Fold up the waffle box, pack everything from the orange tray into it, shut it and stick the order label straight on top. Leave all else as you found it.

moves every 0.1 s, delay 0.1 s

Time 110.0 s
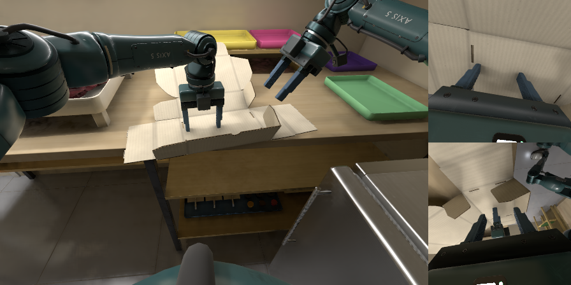C542 R537559360448585489521500402062e599528301 L492587362500600500598500518080e441525307 E496542

R489503478
R489507482
R489509484499500500500
R489509485
R489509485
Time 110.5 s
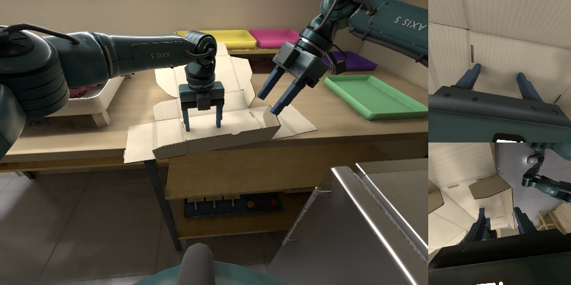C542 R530562347452587488524500403062e604528297 L492587362500600500598500518080e441525307 E496542

R490510486
R493512491
R495513497
R496514500
R496514501
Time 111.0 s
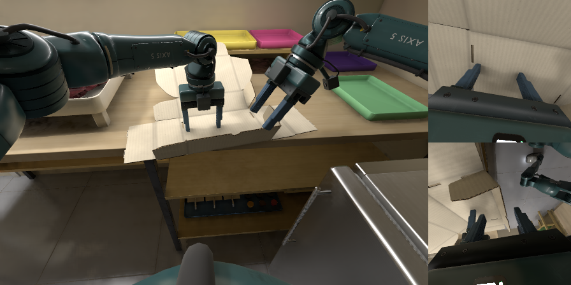C542 R526567342452587488524500403062e606531297 L492587362500600500598500518080e441525307 E496542

R496514501
R497513500
R498512500
R499512501
R500512501e500500500
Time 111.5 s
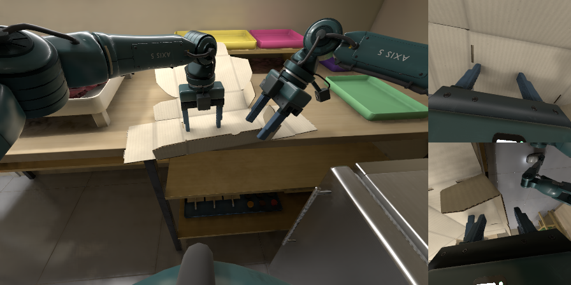C542 R524574342452587488524500403062e606533297 L492587362500600500598500518080e441525307 E496542

R500511501
R500511501
R500512501
R500507501
hold
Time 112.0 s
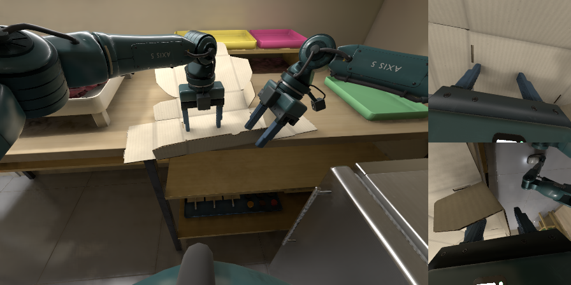C542 R524580342451587488524500403062e606534297 L492587362500600500598500518080e441525307 E496542

hold
R500501502500500500486
R499501504500500500472
R499500505
R499500505500500500470
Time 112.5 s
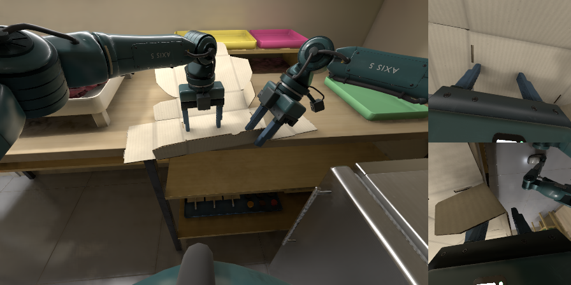C542 R524580343451587488524500403046e606534297 L492587362500600500598500518080e441525307 E496542

R498501504
R498501505500500499477
R499501505
R500501504
hold
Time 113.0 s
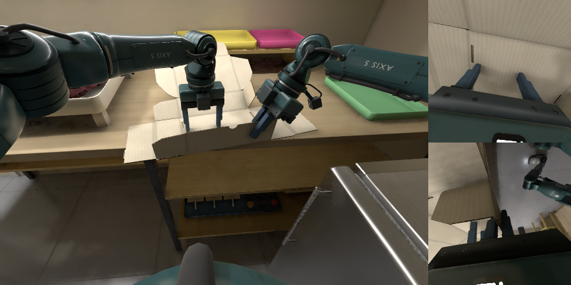C542 R524580345452587488524500403009e604534299 L492587362500600500598500518080e441525307 E496542

hold
R500501501499500500491
hold
hold
hold
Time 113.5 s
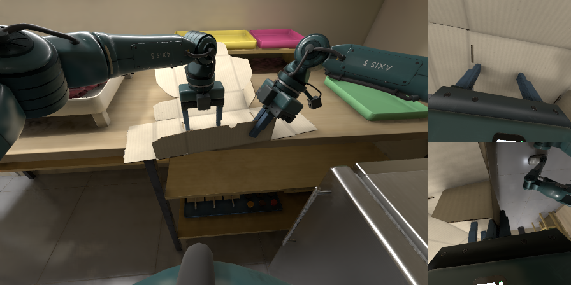C542 R524580345452587488524500403003e604534299 L492587362500600500598500518080e441525307 E496542

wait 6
L499509499
L499505499
L499501499
L499495499499501500490
L499485498
L498475498500500500480
L497472497
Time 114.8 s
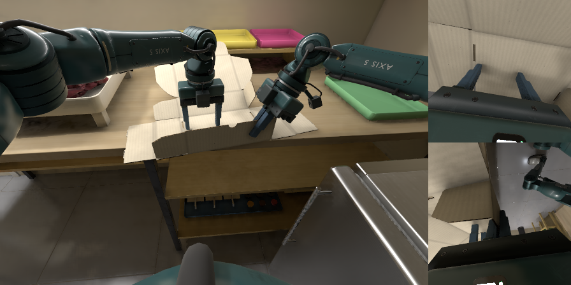C542 R524580345452587488524500403003e604534299 L491583361500600499599501517067e440522306 E496542

L497471497500500500488
L497472497
L497472497500500500489
L497473497
R501501500500501500500 L496474497500499500495
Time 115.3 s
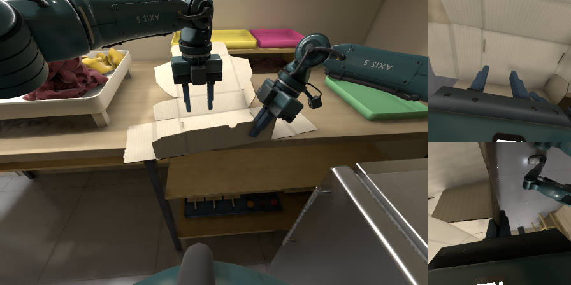C542 R524580345452587488524500403003e604534299 L490567359500600500599500517040e439514303 E496542

R502501499 L496484496499492498500
R503501498500502500500 L496495495498486497500
R504501498500503500500 L496499494498483496500
R505501497 L496499493498482496495e486494496
R505501497499503500500 L496500493498482496500
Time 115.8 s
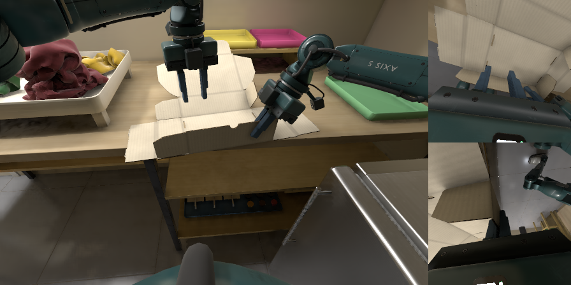C542 R525580344452587490521500402003e605534297 L488561356504600498594497534037e435512302 E496542

R506501497499503500500 L496500493498483496497
R506501496500503500500 L495500493498483497500
R506501496500504500500 L496499493498482497497
R506501496500504500500 L496500493498483496500
R506501497499503500500 L496500494498483496497
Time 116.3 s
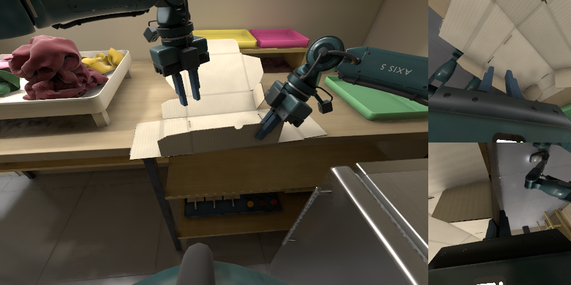C542 R528580342451587492516500401003e609534294 L485560352512599497577493564026e427509300 E496542

R506501497499503500500 L496500494498482496500
R506501497499503500500 L496499493498482496497
R505501497500503500500 L496499493498483496500
R505501497500503500500 L496499493498483496497e487493492
R504501498 L496499493498483497500
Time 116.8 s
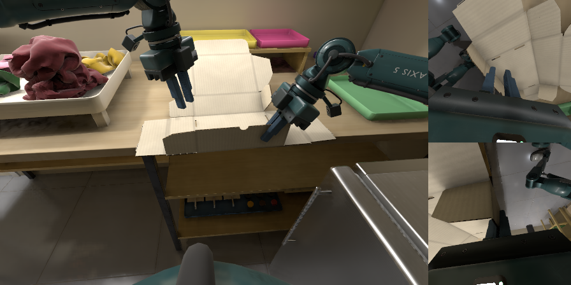C542 R531580340451587495511500401003e612534291 L483560349520598499551491586020e418508297 E496542

R503501498499502500500 L496499493498482497500
R502501499 L496500493498482496500
R502501499 L496500493499484496500
R501501500500501500500 L498500496499491498500
R501501500 L499500499499497500503
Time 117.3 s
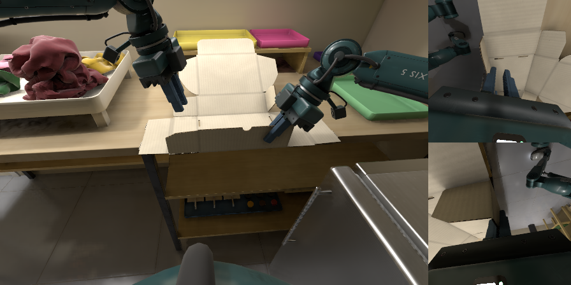C542 R533580339451587496508500400003e614534289 L481560345527596504518491598017e411505292 E496542

hold
R500501500 L500500500500500500497
hold
hold
hold
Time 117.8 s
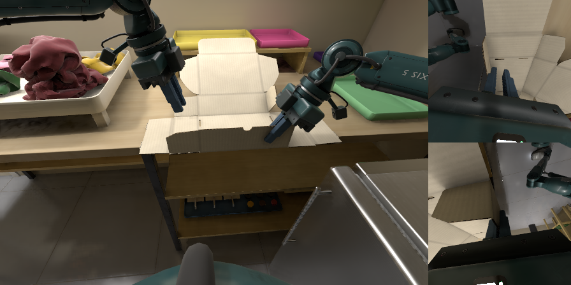C542 R533580339451587496507500400003e614534289 L481560344527596504517492598014e411505292 E496542

hold
hold
L500499501
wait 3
L499500497499493498497
L497500494499485497495
L495499493499482496505
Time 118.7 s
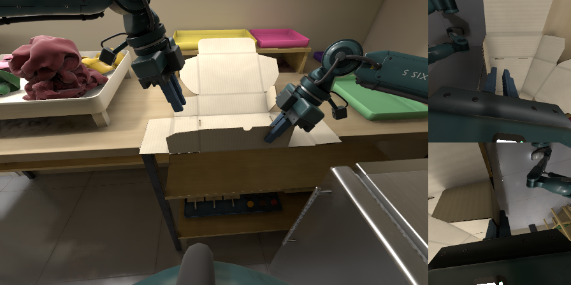C542 R533580339451587496507500400003e614534289 L480559344527596504512492599014e410505291 E496542

L496499493498483496500
L496500493498483496500
L496500493498483496500e492492488
L496499493498482496500
L496499493498482497491
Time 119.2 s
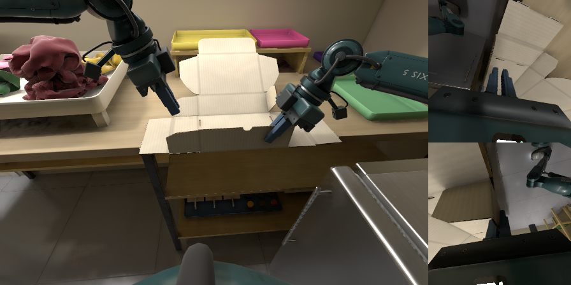C542 R533579339451587496507500400003e614534289 L478559340532594512475496597009e403500284 E496542

L496499493498483497500
L496500493498485496500
L497504491500496495500
L499509489501508494500
L500511488502514493500
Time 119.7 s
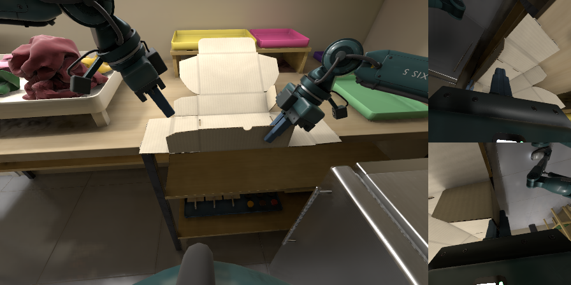C542 R533579339451587496507500400003e614534289 L476560335537591517456501590000e397501279 E496542

L500511488502515492500
L500511488502514492500
L500512488502514493500
L499512488502515493500
L499511489502514493500
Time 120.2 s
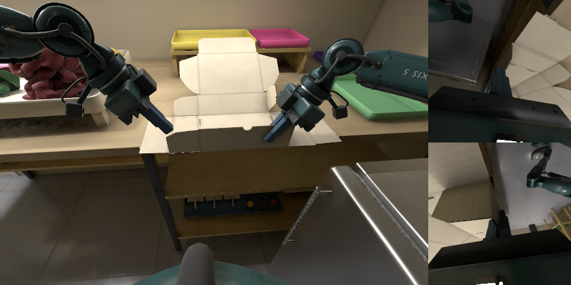C542 R533579339451587496507500400003e614534289 L476566329553585508483501598000e387513278 E496542

L501512494501508496500
L503513500e501503504
L504513503
L503512503
L503513503
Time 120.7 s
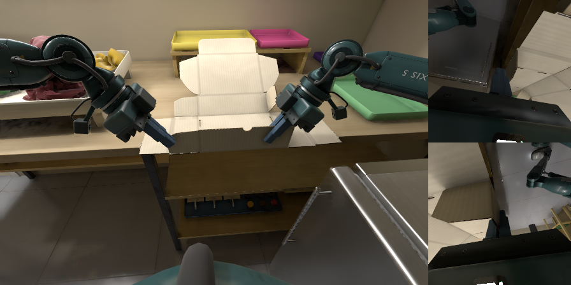C542 R533580339451587496507500400003e614535289 L477573327557582504493501600000e387517280 E496542

L504513504
L504513504
L503512503
L501507502
hold
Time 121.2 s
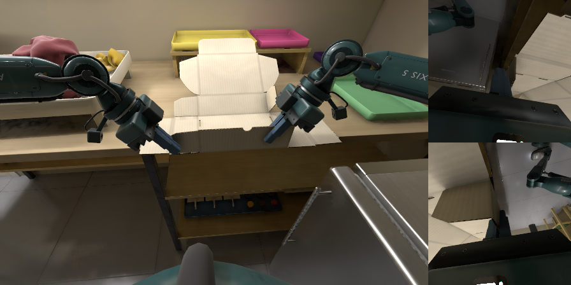C542 R533580339451587496507500400003e614535289 L479580329557582504493501600000e388520283 E496542

hold
L500500507
L499500514
L498500515
L498500513
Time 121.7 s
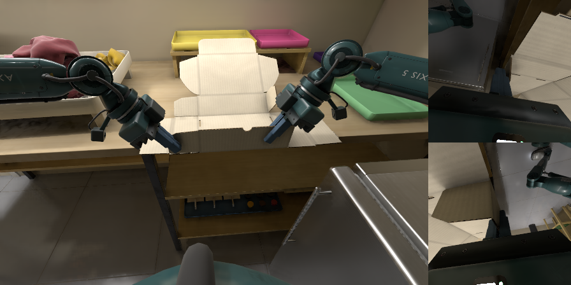C542 R533580339451587496507500400003e614535289 L478580333557582504493501600000e390521284 E496542

L498501512
L499501512
L501500513
L502500513
L503500513
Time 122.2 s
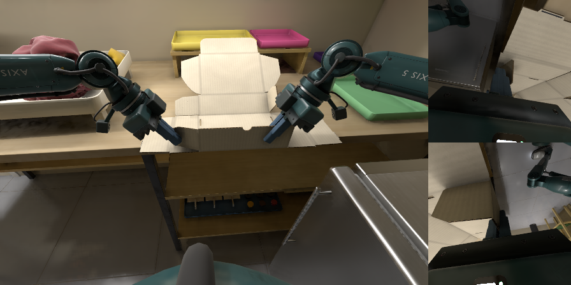C542 R532580340451587497506500400003e614534289 L478580338557582503493501600000e392522287 E496542

L504500513
L506499512e510498507
L509500511
L510500511
L511500511
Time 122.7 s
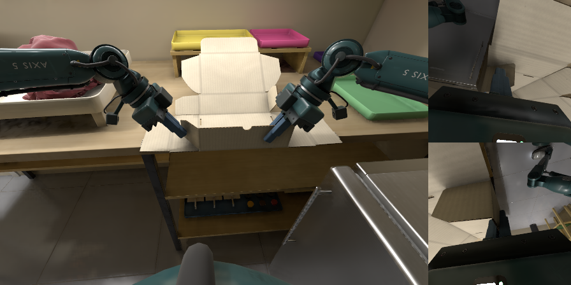C542 R532580340451587497506500400003e614534289 L482580346557582503493501600000e398522292 E496542

L512500509
L513500506
L513500504
L513500503
L512500502
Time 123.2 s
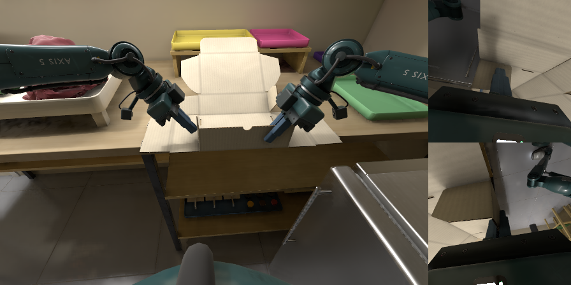C542 R533580340451587497507500400003e614534289 L488580349557582504493501600000e404522296 E496542

L511500501
L511500500
L511500498
L511500497
L511500496
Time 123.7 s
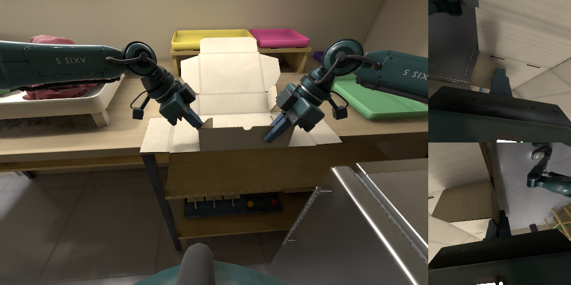C542 R533580340451587497507500400003e614534289 L494580349557582504493501600000e408522298 E496542

L511500494
L510500493
L509500492
L508500491e503493499
L507500491
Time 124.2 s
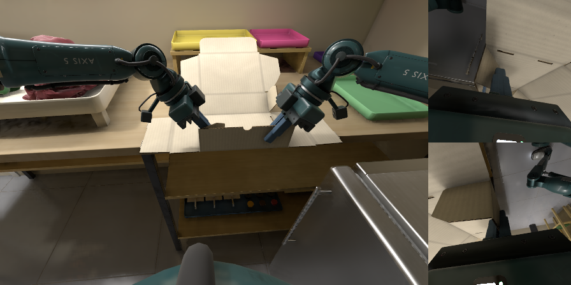C542 R533580340451587497507500400003e614534289 L499579345557582504493501600000e410520298 E496542

L505500493
hold
L501501499
hold
hold
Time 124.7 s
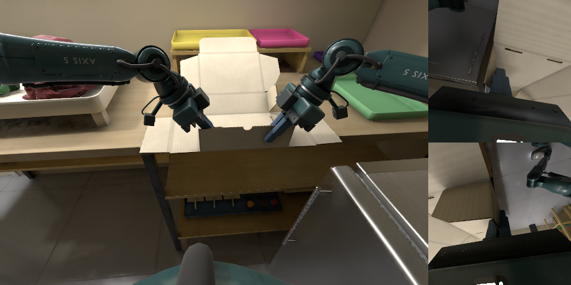C542 R533579339451587497507500400003e614534289 L501579343557582504493501600000e410518298 E496542

hold
L501500498
L502500496
L503500495
L503500495
L502500496
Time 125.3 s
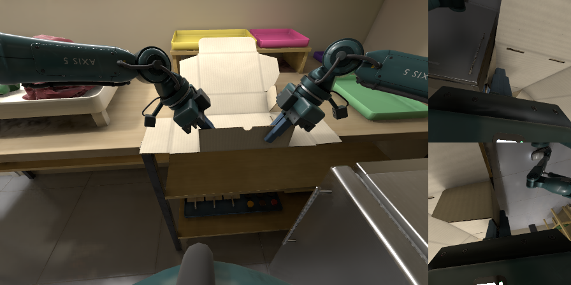C542 R533579339451587496508500400003e614534289 L502579342557582504492501600000e410518298 E496542

L501500498
L498500504
L496500509
L493500512
L491500513
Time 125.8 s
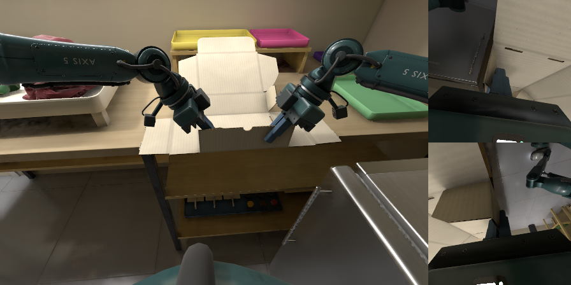C542 R533579339451587496508500400003e614534289 L501579343557582504493501600000e410519298 E496542

L489500512
L488500510
L488500507
L487501505
L487500504
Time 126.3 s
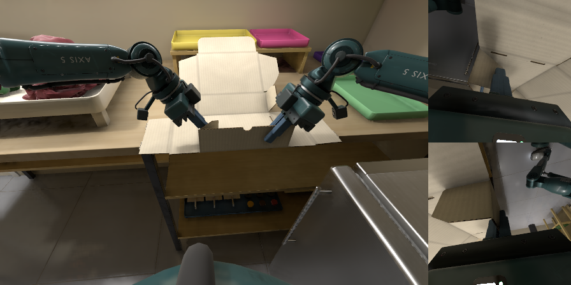C542 R533579339451587496508500400003e614534289 L495579349557582504493501600000e407522297 E496542

L487500503
L487500501
L487501499
L486500496
L484500494
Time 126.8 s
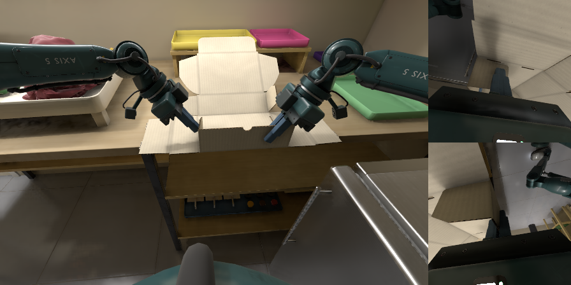C542 R533579339451587496508500400003e614534289 L487579349557582504493501600000e402523295 E496542

L484500492
L487500491e488496490
L492500494
hold
hold
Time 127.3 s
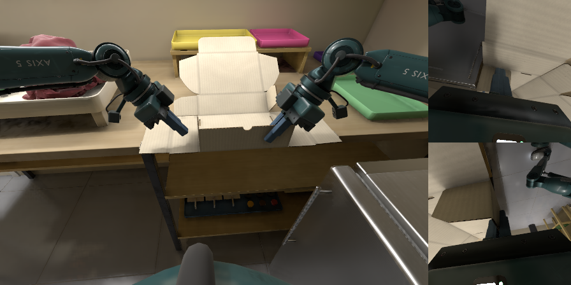C542 R533579339451587496508500400003e614534289 L481579345557582504493501600000e397522291 E496542

hold
R500501500
R500501498 B503500500
R500501494 B505500500
R501501492 B508500500
R501501490 B510500500
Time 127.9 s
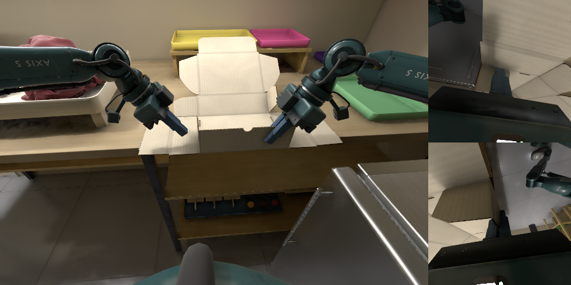C542 R533579337451587497507500400003e615534288 L481579345557582504493501600000e397522291 E496542

R501501488 B512500500
R501501487 B513500500
R501501486 B514500500
R501501485e507498491 B515500500
R501501485 B515500500
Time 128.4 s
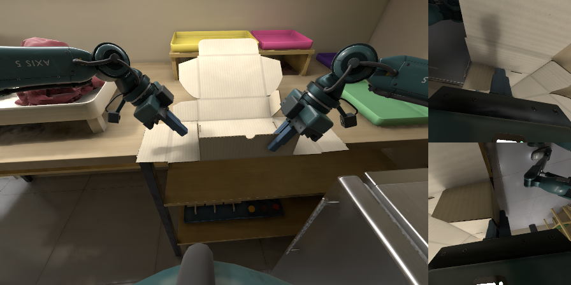C542 R533579331451587496507500400003e617535284 L481579345557582504493501600000e397522290 E496542

R501501486 B514500500
R501501487 B513500500
R501501489 B512500500
R501501491 B510500500
R501501494 B507500500
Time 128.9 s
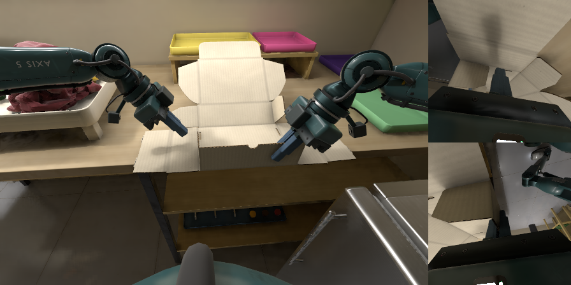C542 R534580323451587496507500400003e621535280 L481580345557582504493501600000e397522291 E496542

R500501496 B504500500
R500501498
hold
hold
R500500500 L494499507507498500500
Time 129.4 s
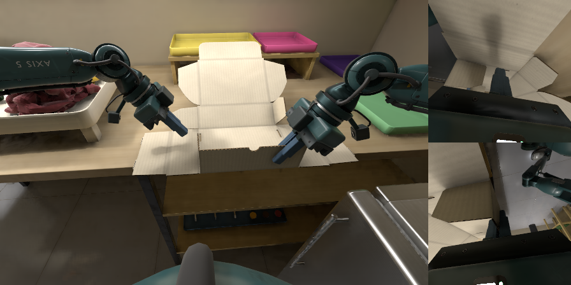C542 R534580322451587497507500400003e621535279 L481580345557582504493501600000e397522291 E496542

L487498514513496500500
L484497515515496500500
L485497515516496500500
L485497516516496500500
L485497516516496500500
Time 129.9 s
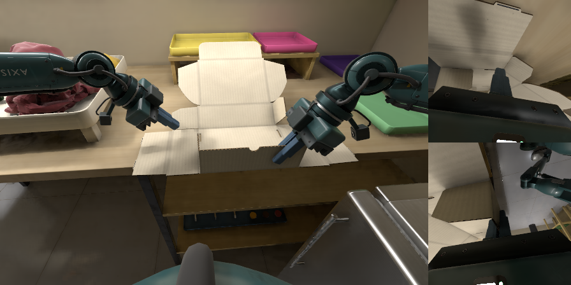C542 R534580322451587496507500400003e621535279 L474578353557578528486476596000e392521286 E496542

L485497516516495500500
L485497516516495499500
L485497516516496500500
L487498515515496500500
L492501513509498500500
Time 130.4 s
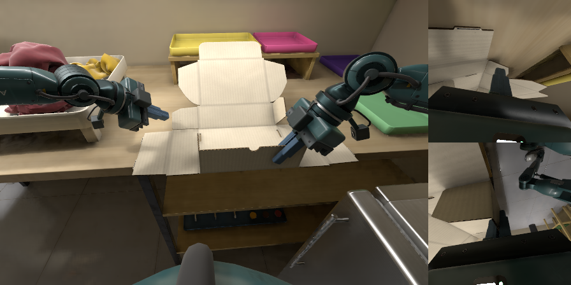C542 R534580322451587496507500400003e621535279 L465577362553563556478447582000e387518280 E496542

L497506510e500509504
L499509510
L499509510
L499508509
L500508509
